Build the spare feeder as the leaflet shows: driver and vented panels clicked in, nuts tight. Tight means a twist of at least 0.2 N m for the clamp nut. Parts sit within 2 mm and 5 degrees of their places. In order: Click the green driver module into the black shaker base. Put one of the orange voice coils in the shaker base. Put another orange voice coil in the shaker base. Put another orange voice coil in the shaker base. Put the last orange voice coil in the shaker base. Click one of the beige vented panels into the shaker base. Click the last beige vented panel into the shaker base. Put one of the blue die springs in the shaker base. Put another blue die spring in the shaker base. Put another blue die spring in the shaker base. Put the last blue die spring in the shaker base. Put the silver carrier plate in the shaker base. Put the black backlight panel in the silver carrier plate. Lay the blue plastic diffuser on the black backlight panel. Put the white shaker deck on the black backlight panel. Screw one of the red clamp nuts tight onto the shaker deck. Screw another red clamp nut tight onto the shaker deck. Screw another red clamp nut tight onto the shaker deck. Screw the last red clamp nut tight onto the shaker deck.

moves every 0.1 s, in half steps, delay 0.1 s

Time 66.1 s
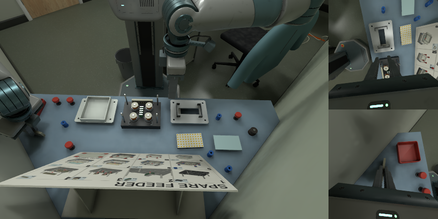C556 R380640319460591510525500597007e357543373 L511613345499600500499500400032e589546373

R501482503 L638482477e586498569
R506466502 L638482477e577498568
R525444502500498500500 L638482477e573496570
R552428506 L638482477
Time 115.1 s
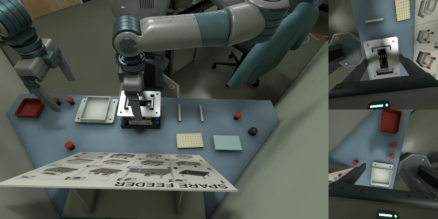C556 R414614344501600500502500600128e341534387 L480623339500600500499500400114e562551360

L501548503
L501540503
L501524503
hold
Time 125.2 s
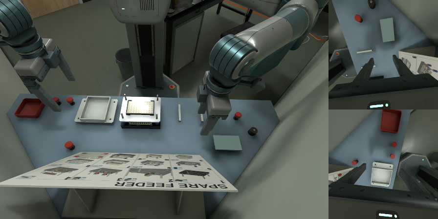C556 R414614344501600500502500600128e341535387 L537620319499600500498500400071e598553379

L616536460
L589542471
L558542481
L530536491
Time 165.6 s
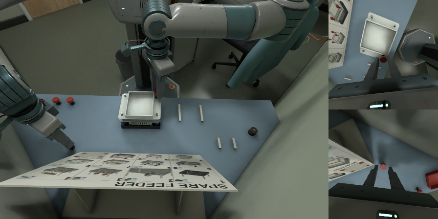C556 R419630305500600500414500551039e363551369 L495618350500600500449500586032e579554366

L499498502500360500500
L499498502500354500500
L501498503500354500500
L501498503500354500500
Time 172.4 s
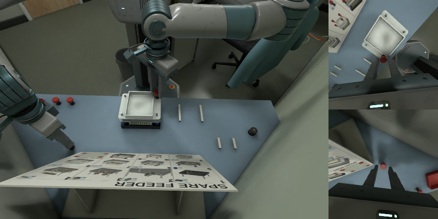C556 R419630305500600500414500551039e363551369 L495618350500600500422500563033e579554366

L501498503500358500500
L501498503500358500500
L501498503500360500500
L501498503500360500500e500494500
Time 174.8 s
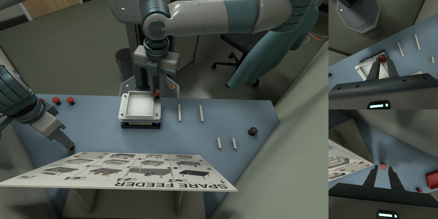C556 R419630305500600500414500551039e363551369 L495618350500600500592500460024e579548367

L499498502500642500500
L499498502500644500500e497506498
L499498502500644500500
L502498501500644500500
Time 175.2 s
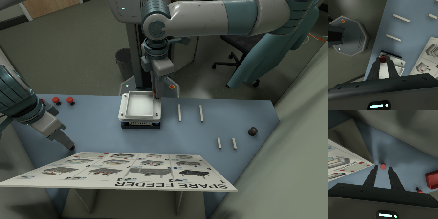C556 R419630305500600500414500551039e363551369 L495618350500600500535500406024e578550367

L502498501500642500500
L502498501500642500500
L502498501500642500500
L502498501500644500500e498506499
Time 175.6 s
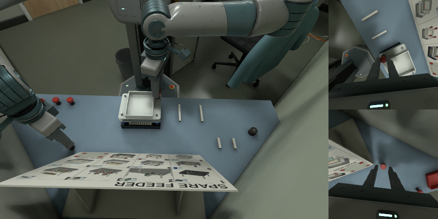C556 R419630305500600500414500551039e363551369 L495618350500600500457500410024e579551367

L499498502500644500500
L499498502500644500500
L499498502500644500500
L501498503500644500500
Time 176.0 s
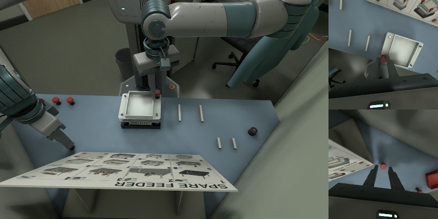C556 R419630305500600500414500551039e363551369 L495618350500600500405500468024e578552367

L501498503500644500500e498508499
L501498503500644500500
L501498503500646500500
L501498503500646500500
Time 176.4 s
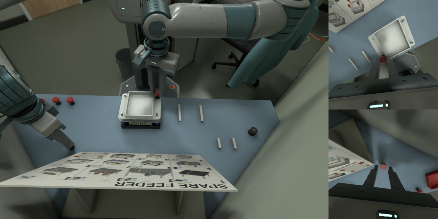C556 R419630305500600500414500551039e363551369 L495618350500600500411500545024e579553366

L500498500500638500500
L500498500500600500500e498502499
L501498503500558500500
hold
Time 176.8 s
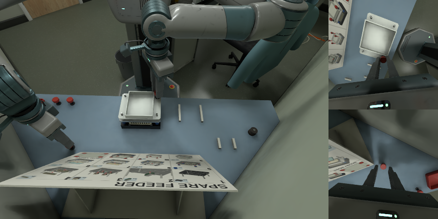C556 R419630305500600500414500551039e363551369 L495618350500600501460499591024e578555366

hold
hold
hold
R501504503 L502498501500504500510
R501512503 L502498501500504500509
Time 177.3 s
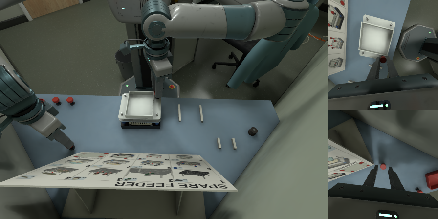C556 R419630305500600500414500551039e363551369 L495618350500600500465500594024e578554366

R501524503
R501532503 L499496502
R501530503 L499484502
R501526503 L503468502500498500500
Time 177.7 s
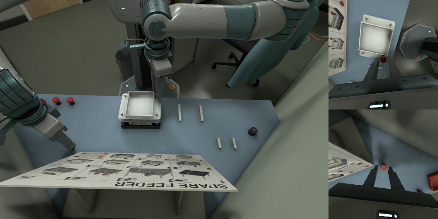C556 R419634305500600500414500551039e364553369 L495618350500600501466499594033e579554366

R499518502 L519448503500492500500
L545436504500484500500
L580440503498468499500
R502500501500500500461 L610452504500452500540
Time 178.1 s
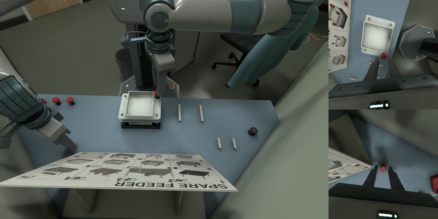C556 R419638305500600500414500551039e364555369 L498611350500600500463500593033e581551368

L630472503500440500540
L640486502500436500540e613500580
R501498503 L642500503500434500540e605502584
L639508504500436500535
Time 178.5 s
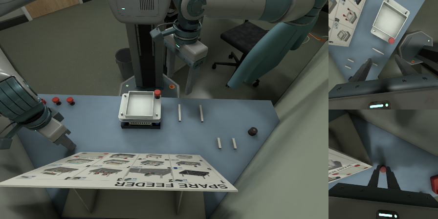C556 R419638305500600500414500551024e364555369 L517606350499600500437500578093e597548378

L628522503501444498500
R499496502 L610532504501454498500
R499484502e508490496 L577538503501470498500
R503470502500498500500e506482499 L547538502
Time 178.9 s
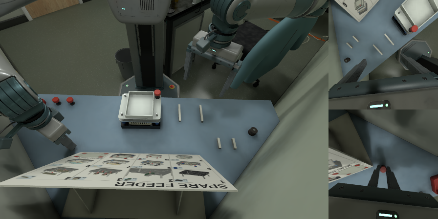C556 R419638306500600500414500551024e364555369 L538608350499600500415499553128e612551392

R519448508500492500500e512470496 L521528502
R539432514500484500500 L506516502
R569424522500468500500
R593426531500452500500
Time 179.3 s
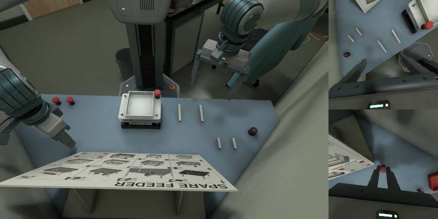C556 R422631306500600500412500548024e365551369 L544614350500600501412499547128e616553396

R613436537500436500500
R622446541500426500500
R626454541501422498500 L499500502
R629458541501422498500
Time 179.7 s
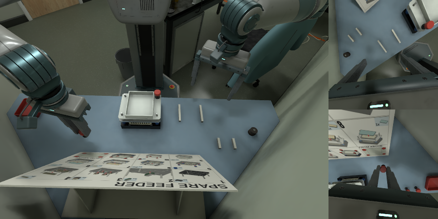C556 R438620311500600500402500518024e373545366 L544614350500600500412500547128e616554396

R629460541501420498500e592480475
R629460541500420500500
R628460542500420500500
R628462542500422500500
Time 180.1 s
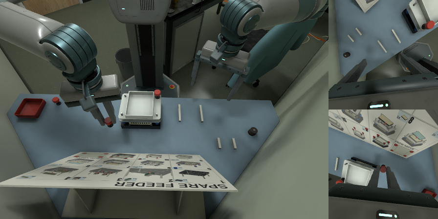C556 R460614317500600500404500473024e387542362 L544614350500600500412500548128e616553396

R629466541499424497500
R629472541499428497500
R619490538498442499500
R604508536500458500500
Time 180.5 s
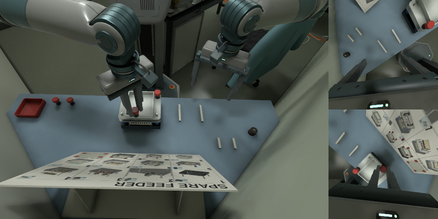C556 R481608324500600500424500435024e403540359 L544614350500600500412500548128e616553396

R572524526500476500500
R540530515
R517526507
R504516505
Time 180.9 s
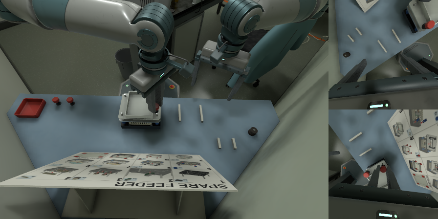C556 R495611328499600501437500422024e415542359 L544614350500600500412500548128e615553396

hold
R498502503
hold
hold
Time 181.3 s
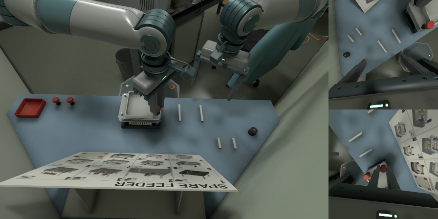C556 R496613329500600500438500422024e416543358 L544614350500600500412500548128e615553396

hold
hold
hold
L498496503
R496496502 L496496502
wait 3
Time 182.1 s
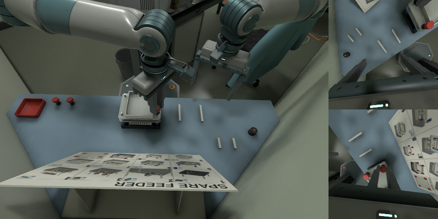C556 R495613328500600500437500422024e416543358 L544614350500600500412500548128e615553396

hold
R498502503
R498504503
R496510502
R497514501
R499518502
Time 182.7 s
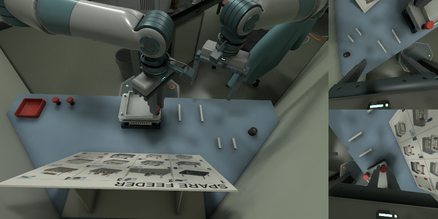C556 R495614329500600500438500422024e415544358 L544614350500600500412500548128e615553396

R499520502
R498514503498498499500
L498498503
hold
